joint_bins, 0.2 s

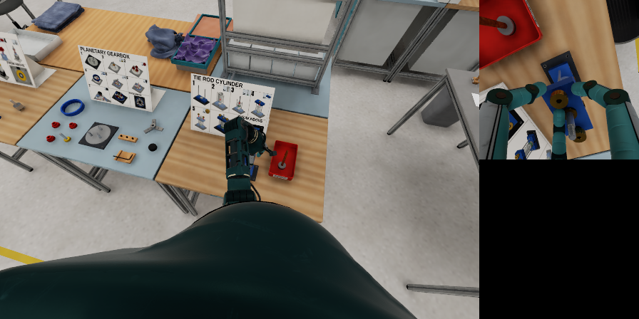R joints -15 25 74 -38 -85 -110, 546 56 957, 1 -1 -100, -55 83 -1, 41, tips 0 -29 153, 25 14 152, -25 15 152. Torso joints 842. Base. Camera 95 14 1720, 48 11 -87, 21 -98 0

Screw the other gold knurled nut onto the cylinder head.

128 128 128 128 128 128 62 128 133 128 125 126 128 131 126 128 128 128 128 128
